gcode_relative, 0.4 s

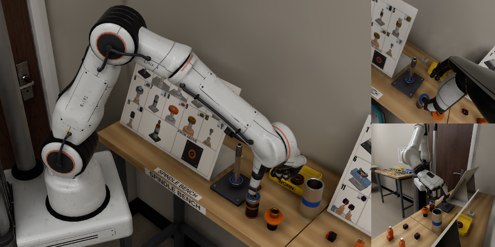R 551 -104 113, -12 18 -98, 81 59 1, 78, tips 21 16 177, 33 114 178, 9 116 178, -14 57 94, -30 55 85. Base. Camera 23 -1036 1078, 25 76 -60, 95 -31 1

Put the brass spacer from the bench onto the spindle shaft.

G91 G1 X5.3 Y-64.9 Z-9.1 A-7.3 B-4.8 C0.3 S46.8
M100 (thumb) 0.1 12.2 0.0
M100 (index) 0.0 -13.0 0.1
M100 (middle) 0.0 -11.9 0.0
